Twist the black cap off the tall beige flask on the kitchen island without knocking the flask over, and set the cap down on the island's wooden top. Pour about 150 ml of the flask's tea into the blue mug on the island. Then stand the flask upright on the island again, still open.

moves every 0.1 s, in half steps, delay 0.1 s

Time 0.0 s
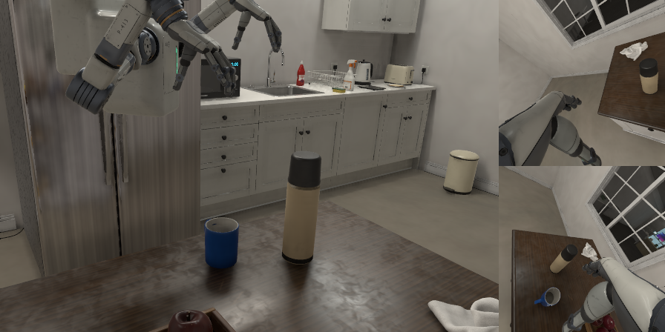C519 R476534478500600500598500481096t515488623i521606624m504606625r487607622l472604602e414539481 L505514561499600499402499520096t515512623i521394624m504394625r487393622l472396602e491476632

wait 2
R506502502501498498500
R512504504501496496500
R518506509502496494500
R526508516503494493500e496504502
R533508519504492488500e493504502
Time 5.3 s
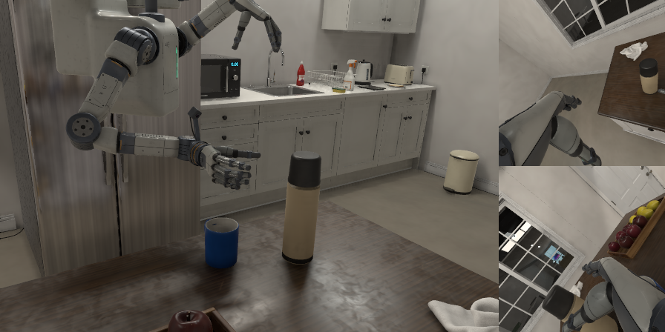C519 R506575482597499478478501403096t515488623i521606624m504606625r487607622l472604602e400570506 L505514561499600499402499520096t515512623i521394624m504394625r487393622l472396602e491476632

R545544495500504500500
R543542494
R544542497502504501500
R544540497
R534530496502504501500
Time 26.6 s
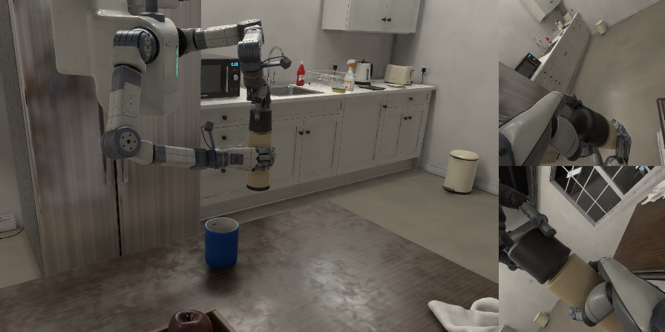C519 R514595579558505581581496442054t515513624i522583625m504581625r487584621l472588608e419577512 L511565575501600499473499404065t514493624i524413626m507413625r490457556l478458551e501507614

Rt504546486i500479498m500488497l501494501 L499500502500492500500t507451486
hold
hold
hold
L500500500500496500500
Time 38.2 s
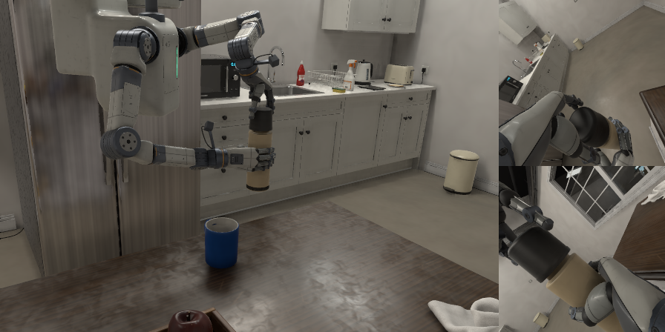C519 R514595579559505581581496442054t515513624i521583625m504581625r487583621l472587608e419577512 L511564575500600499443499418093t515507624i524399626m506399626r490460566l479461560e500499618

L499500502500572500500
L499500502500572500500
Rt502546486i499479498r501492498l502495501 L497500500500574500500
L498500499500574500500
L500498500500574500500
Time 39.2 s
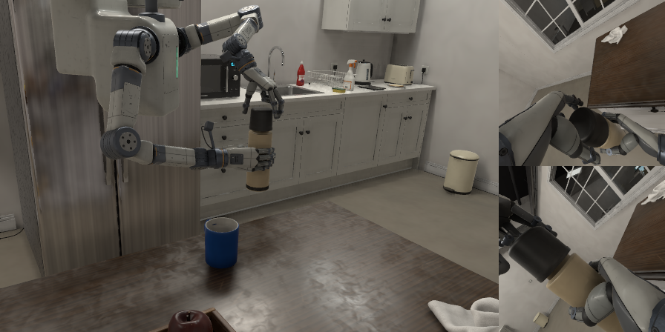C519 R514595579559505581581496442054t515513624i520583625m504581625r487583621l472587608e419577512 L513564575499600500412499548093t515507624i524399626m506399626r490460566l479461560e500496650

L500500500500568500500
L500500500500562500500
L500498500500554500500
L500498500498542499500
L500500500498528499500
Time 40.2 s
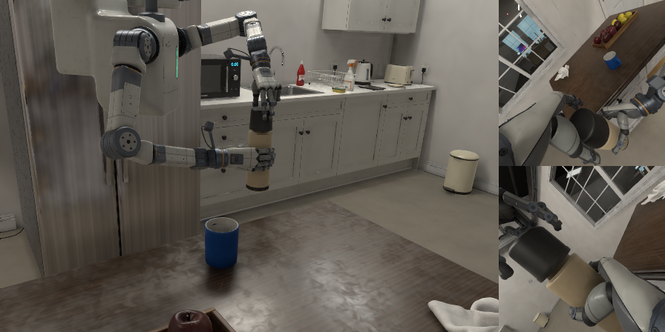C519 R514595579559505581581496442054t515513624i520583625m504581625r487583621l472587608e419577512 L513564574499600500468500595093t515507624i524399626m506399626r490460566l479461560e497500662

L500504503t500494500i500504499m501504499
hold
L500504503t500495500i500504500m500505500
Lt500495500i500506500m500506500
Lt500495500i500507500
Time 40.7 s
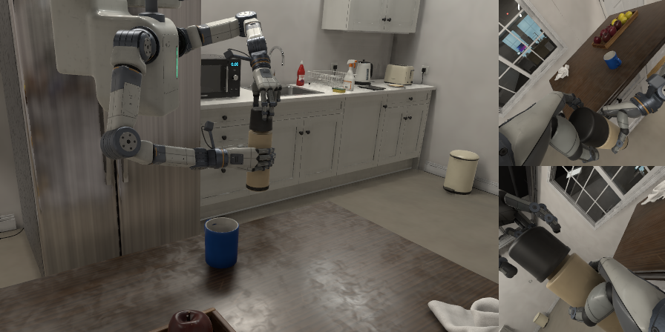C519 R514595579559505581581496442054t515513624i520583625m504581625r487583621l472587608e419577512 L513564574499600500468499595083t515501624i524404625m506403625r490460566l479461560e497500663

Lt500495500i500505500m500505500
Lt500495500i500506500m500505500
Lt500495500i500506500m500505500
Lt500495500i500501500m500505500
Lt500491500i499505500
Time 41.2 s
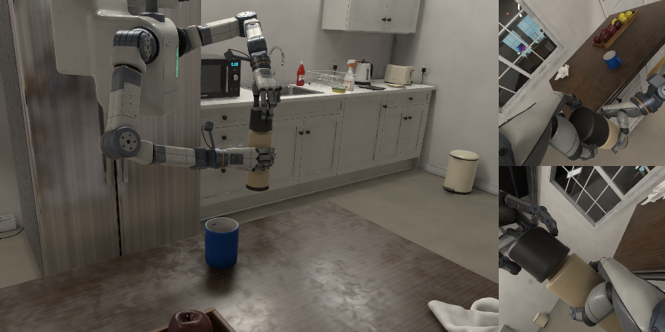C519 R514595579559506581581496442054t515513624i520583625m504581625r487584621l472587608e419577512 L513564574499600500468499595069t515495624i524412625m506411625r490460566l479461560e497500663

Lt501472498i499514500m500512499r500500498l500499498
Lt503455491i498524498m499521496r500500497l501500497
Lt504451487i498526497m499524494l501500497
Rt503546486i501478498r501492499l501495501 Lt504451486i498527496m500525494r500500497l501500497
Lm500525494r500500497
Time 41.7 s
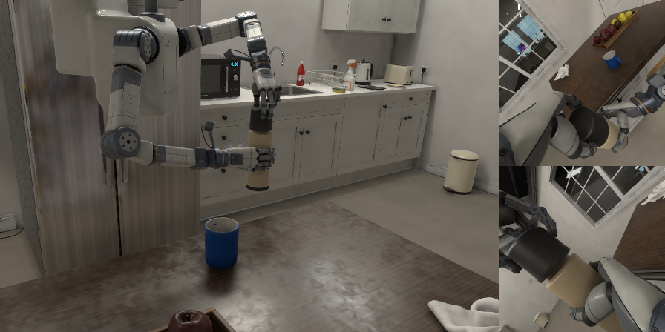C519 R514595579559506581581496442054t515513624i520583625m504581625r487584621l472587608e419577512 L513564574499600500468499595065t515493625i524413625m506412625r490460563l479461557e497500663

Ll500500498
L498498499500498500500r500500497l500500498
L498498499500494500500
L500498500500488500500r500499497l500499498
L500500500500478500500
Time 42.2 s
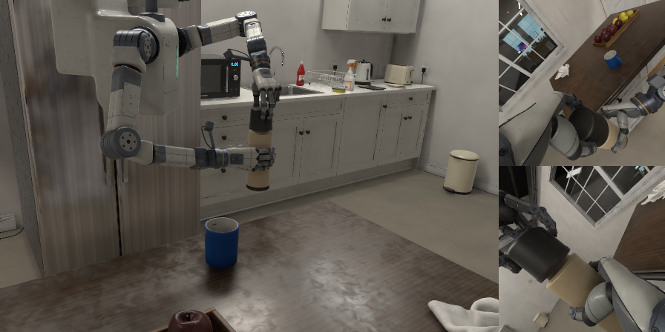C519 R514595579559505581581496442054t515513624i521583625m504581625r488584621l472587608e419577512 L513564574499600500466499594064t515492625i524413625m506412625r490460559l479461554e497500662

L499500502500470500500e499486492
L499498502500468500500r499499499l500499499
L500498500500466500500
L500498500500464500500
L500500500500464500500r500499499l500499499
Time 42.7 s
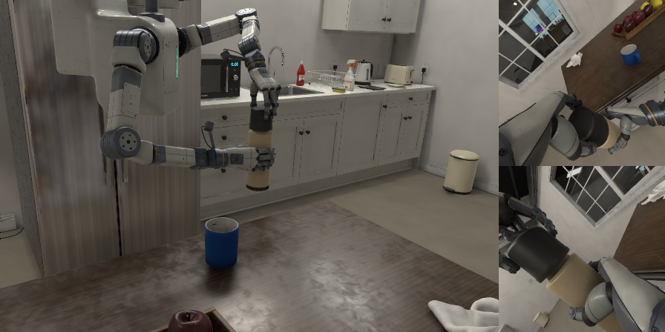C519 R514595579558505581581496442054t515513624i521583625m504581625r488584621l472587608e419577512 L513564575499600500443499582064t515492625i524413625m506412625r490458557l478459552e498498660

L498500499500466500500
L498498499500466500500
L500498500500466500500
L500500500500466500500
L498500499500466500500
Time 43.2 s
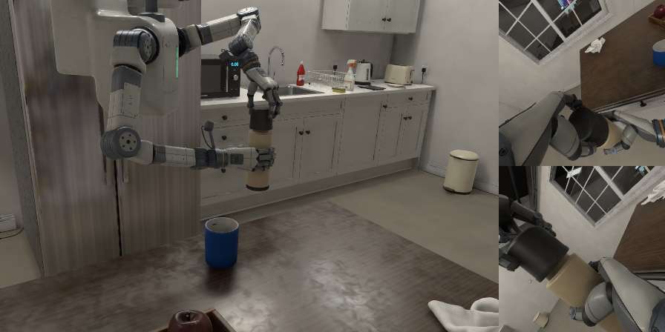C519 R514595579559505581581496442054t515513624i521583625m504581625r488584621l472587608e419577512 L513564575499600499420499560064t515492625i524413625m506412625r490458556l478458551e499497654

L498498499501466498500
L500498500501464498500
L500498500500466500500
Rt504546486l500495501 L499498502500466500500e502490466
L499500502500466500500
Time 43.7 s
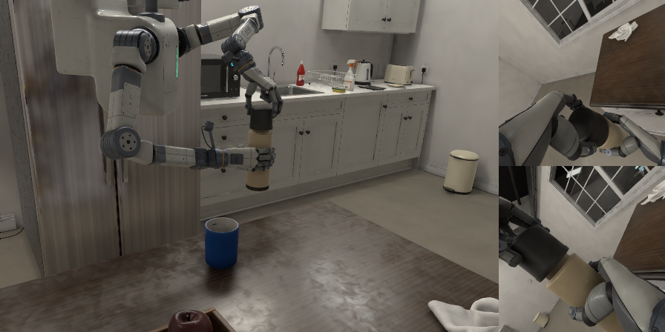C519 R514595579559505581581496442054t515513624i521583625m504581625r488584621l472587608e419577512 L513564575499600499405499530064t515492625i524413625m506412625r490458556l478458551e501496646

L500500500500466500500
L498500499500466500500
L500498500502466501500
L499498502502466501500
L499498502500466500500
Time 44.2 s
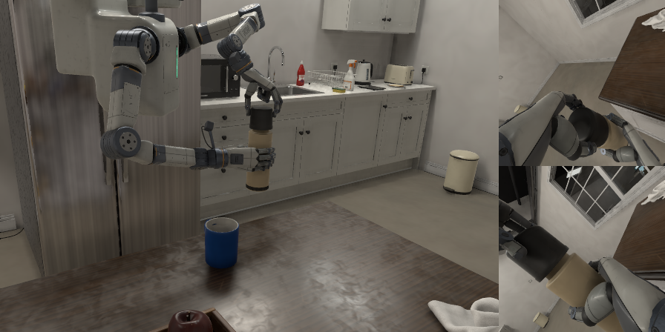C519 R514595579559506581581496442054t516513624i521583625m504581625r488583621l472587608e419577512 L512564575499600499400499498064t515492625i524413625m506412625r490458556l478458551e501495637

L498500499500466500500
L498500499500466500500
L498498499501466498500
L500498500501466498500
L500500500500466500500
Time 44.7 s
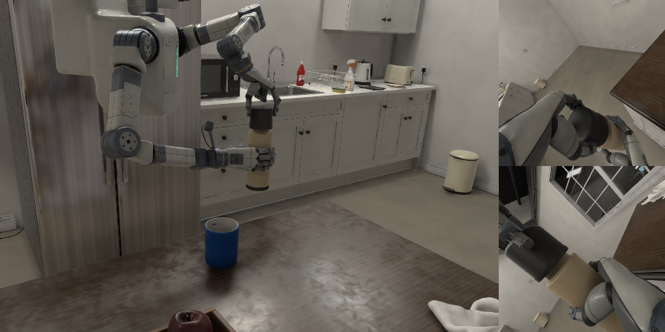C519 R514595579559505581581496442054t516513624i521583625m504581625r488583621l472587608e419577512 L512563575500600499406499466064t515492625i524413625m506412625r490458556l478458551e501496628

L499500502500466500500
L499498502500468500500
L500498500500476500500
L500500500500484500500
hold
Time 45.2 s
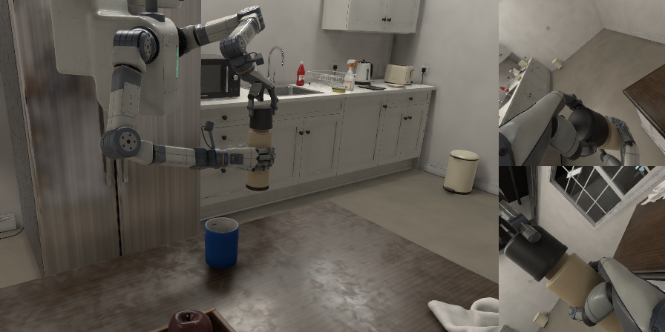C519 R514595579559506581581496442054t516513624i521583625m504581625r488583621l472587608e419577512 L511563575500600498420499440064t515492625i524413625m506412625r490458556l478458551e501497622

hold
hold
L499494502
L499490502
L500488500
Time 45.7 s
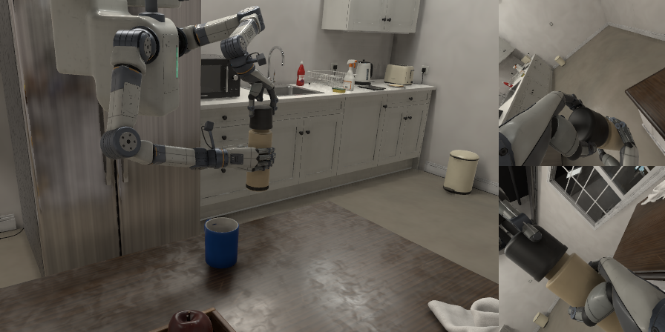C519 R514595579559506581581496442054t516513624i521583625m504581625r488583621l472587608e419577512 L511563575500600498422499438064t515492625i524413625m506412625r490458556l478458551e501497622

L500488500
L500488500
L499486502t505451486i497528496r500499500
L500486500e494486501
L498488499e494486498
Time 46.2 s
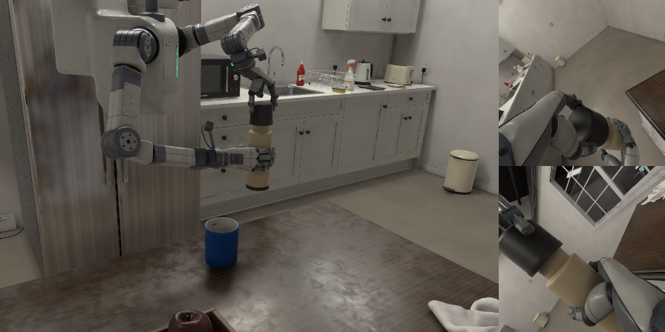C519 R514595579559506581581496442054t516513624i521583625m504581625r488583621l472587608e419577512 L511560575500600498422499438064t516492625i524413625m506413625r490457556l478458551e500496623

L498490499e494486498
L500488500e494486498
L500488500e494488501
L498488499e494488501
Rt502546486r500492500l502496501 L498488499e496488499
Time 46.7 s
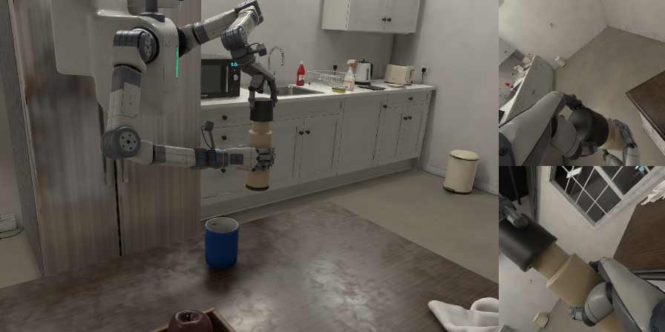C519 R514595579559505581581496442054t516513624i521583625m504581625r488583621l472587608e419577512 L512557575500600499422499438064t516492625i524413625m506413625r490457556l478458551e499492623

L499488502e494486501
L499488502
L500488500
Rl501497501 L500486500
L500488500
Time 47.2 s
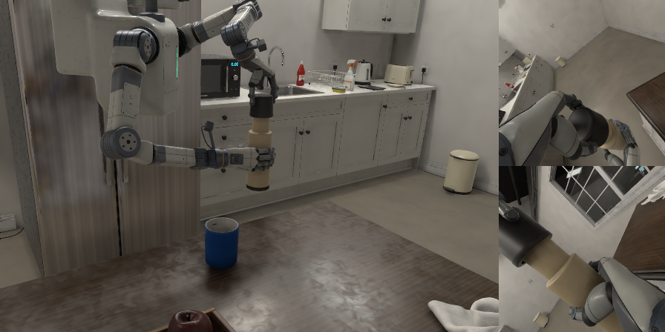C519 R514595579559505581581496442054t515513624i521583625m504581625r487584621l473588608e419577512 L511554575500600499422499438064t516492625i524413625m506413625r490457556l478458551e498489623

L500488500
L500488500t503451486
L499488502
L499488502e493486499
L500488500e490482500
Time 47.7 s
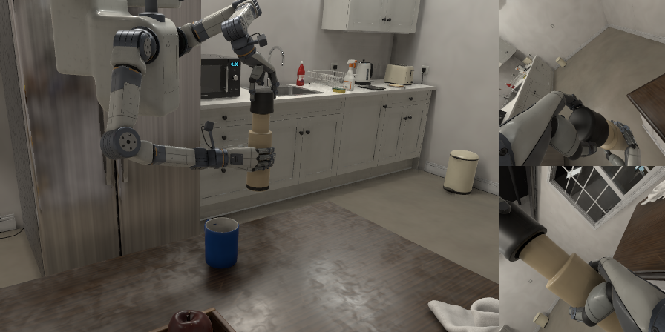C519 R514595579559505581581496442054t515513624i521583625m504581625r487584621l472588608e419577512 L512550575500600499422499438064t516492625i524413625m506413625r490457556l478458551e497488623

L500488500e491484498
L497490500e491486498
Le494490498
L500498500
hold
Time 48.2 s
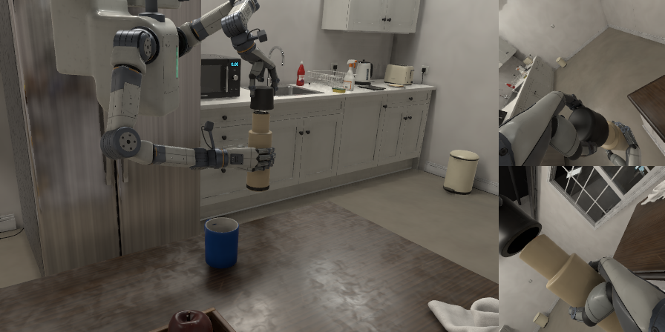C519 R514595579559505581581496442054t515513624i521583625m504581625r487584621l472588608e419577512 L511548575500600499422499438064t516492625i524413625m506413625r490457556l478458551e495484623

Rt504545487l500497501 Lt502451486m501525494
hold
R498498496
R498498490500502500500 L500498500500502500500
R498498483500504500500 L501498498500506500500
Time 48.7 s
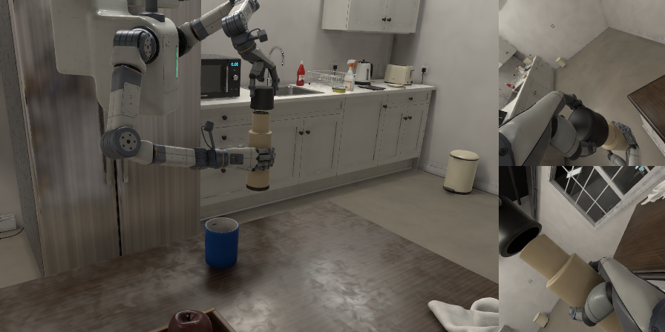C519 R514595578559505581581496442054t515513624i521583625m504581625r487584621l472589609e419577512 L512548575500600499422499438064t515492625i525413625m507413625r490457556l478458551e495484623

R496498479500504500500 L503496500500508500500
R494498472500506500500 L503494500500508500500
R492498465500506500500 L504494498500510500500
R492498463500506500500 L505494497500512500500
R491498457497508500500 L507494498500514500500
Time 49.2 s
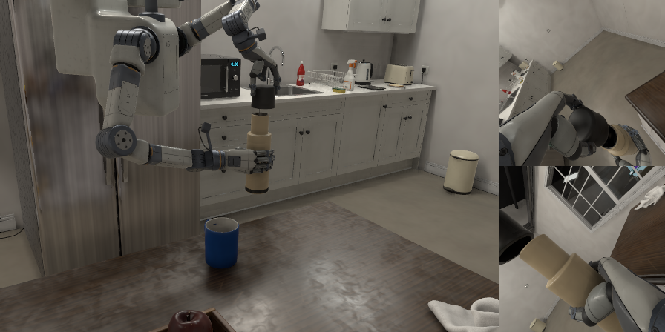C519 R513595572562505578578496438054t515513624i521583625m504581625r487584621l472589609e416575509 L513547575500600499417499444064t514492625i525413625m507413625r490457556l478458551e495483625

R490496451497510500500 L507494498500516500500
R488494447500510500500 L507494498500516500500
R488490444501510498500 L508496496500516500500t505451486
R487488443500512500500 L509496495500518500500
R486484440500514500500 L511498493500520500500
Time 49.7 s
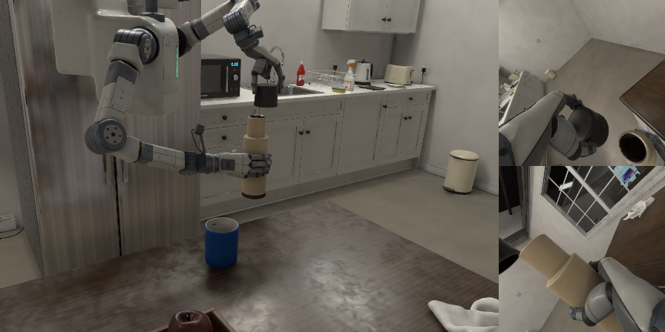C519 R511594558569505573573496432054t515513624i521583625m504581625r487584621l472589609e412570503 L515545574500600499410499456064t515492625i525413625m507413625r490457556l478458551e495483628

R486482440500512500500 L509500492500520500500
R483476441500512500500e485466468 L509502489500518500500
R482472439497514500500e485462468 L511504486498518499500
R482472439497514500500 L512506484498518499500
R482470439500514500500 L511508483500520500500
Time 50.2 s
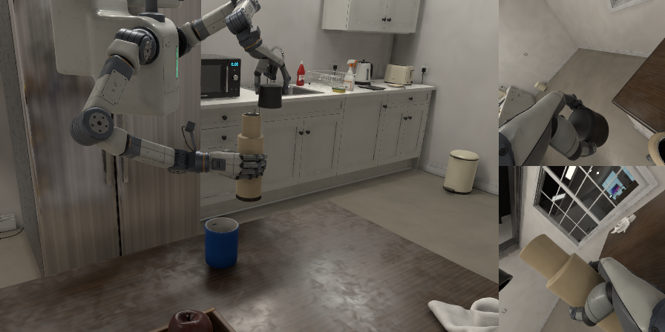C519 R507589541577505563564495423054t515513624i521583625m504581625r487584621l472589609e406562495 L518546571499600499404499473064t515492625i525413625m507413625r490457556l478458551e496484630

R482468439500514500500 L511512483500520500500
R480466438500514500500 L512514482500518500500t506451486
R479466440500514500500 L512514479500518500500
R479464437500514500500 L510516475498520499500
R477464436500514500500 L511516473498520499500
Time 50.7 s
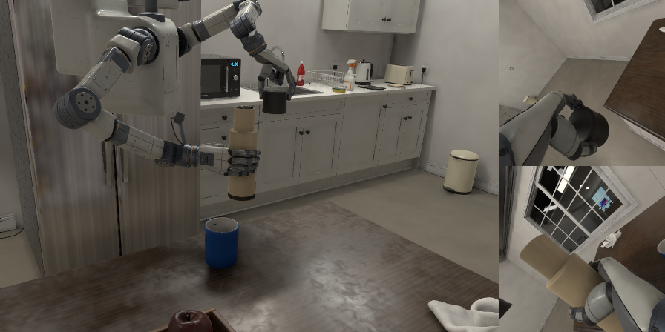C519 R502580524585505553553496415054t515513624i521583625m504581625r487584621l472589609e403549487 L522549566499600499400499491064t517492625i525413625m507413625r490457556l478458551e498487629

R476466437498514499500 L511518473500518500500
R476466437498514499500 L512520472500518500500
R479466437500514500500 L512522472500518500500
R479468437500514500500 L512524472498520499500
R477472433498514499500 L512524469498520499500
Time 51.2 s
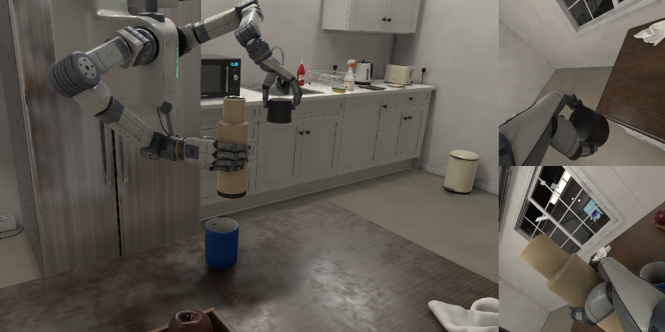C519 R496572506591505541542496409054t515513624i521583625m504581625r487584621l472589609e407528479 L525555558499600500400499509064t517492625i525413625m507413625r490457556l478458551e499492626

R475476432500514500500 L513526467500518500500
R474478430500514500500 L515526466500518500500
R473478432498514499500 L513528464498520499500
R474480430498516499500 L513530464498520499500
R474484430500514500500 L513530464498520499500
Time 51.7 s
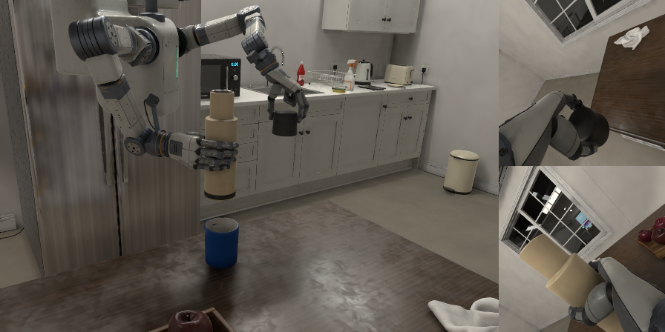C519 R490565487595505530530496405054t515513624i521583625m504581625r487584621l472589609e420509478 L530562549499600500404499527064t517492625i525413625m507413625r490457556l478458551e501498621

R472488429500514500500 L512528463498518499500
R471490428498514499500 L513530462500518500500e502538476
R469490429498514499500 L513532462500518500500e502546476
R470492432499514502500 L513532462498518499500e501552480
R474494433499514502500 L513530464498518499500t503451486m499524495e499554479
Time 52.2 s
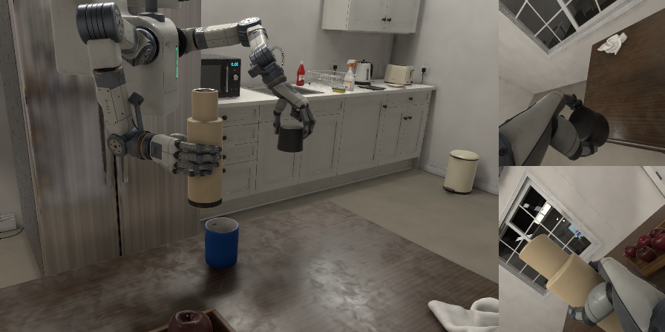C519 R483563470598504519519495402054t515513624i521583625m504581625r487584621l472589609e423503479 L533570540498600500409499542064t517492625i525413625m507413625r490457556l478458551e501508615

R476496437500512500500 L513528467498518499500e496548479
R475496442500512500500 L511528468498516499500e492548478
R477496446500512500500 L511526468498514499500e489548476
R480496451500510500500 L510524472500514500500e486542473
R484498456499508502500 L509520476500512500500e484534475
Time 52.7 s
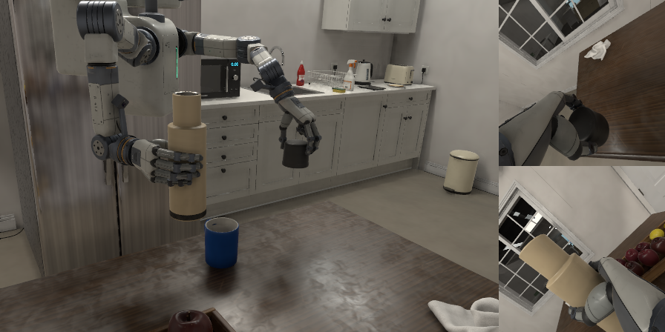C519 R476562450600504506506495400054t515513624i521583625m504581625r487584621l472589609e423502479 L537579529499600500418499558064t517492625i524413625m507413625r490457556l478458551e499522608

R483500461499508502500 L509520479498510499500e485532478
R487498469500508500500 L507516482498508499500
R489496476502506501500 L504512485498506499500
R493496484499504502500 L502508491500504500500t502451486
R495498491 L502506494500504500500
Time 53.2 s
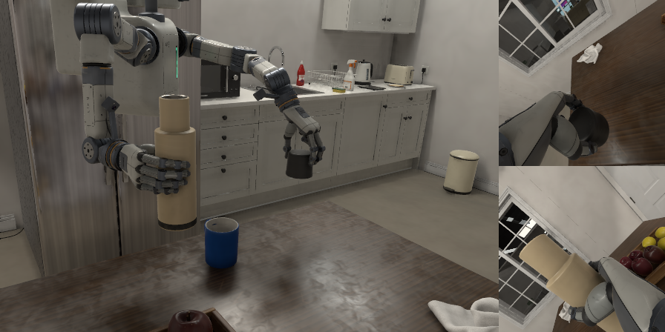C519 R472562440600504500500496400054t515513624i521583625m504581625r487584621l472589609e421503479 L539584523499600500424499565064t517492625i524413625m507413625r490457556l478458551e495528602

R498498496500502500500
hold
hold
hold
hold
